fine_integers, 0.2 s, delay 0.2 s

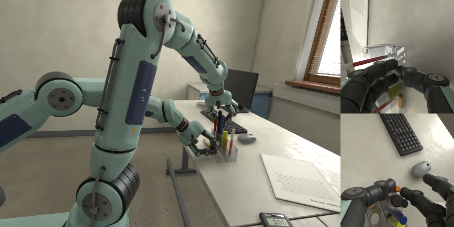R 448 -694 159, 44 -43 -79, -43 -87 24, 29, tips 0 -14 177, 15 59 181, -15 16 177. L 336 -608 41, 1 -75 -66, -1 66 -75, 0, tips 0 8 176, 15 -7 178, -15 -7 178. Camera -314 -298 426, 94 -17 -30, -17 -98 3
44784,-69421,15885,26215,-5075,7689,2910,0,-1404,17668,1517,5914,18084,-1517,1599,17747,33602,-60833,4139,-190,28584,-12867,0,0,769,17565,1517,-743,17819,-1517,-741,17820

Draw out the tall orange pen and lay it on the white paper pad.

44814,-69468,15839,26220,-5075,7685,2755,0,-1423,17733,1517,5878,18086,-1517,1356,17657,33596,-60882,3564,-184,28640,-12761,0,0,536,17475,1517,-277,17654,-1517,-276,17655
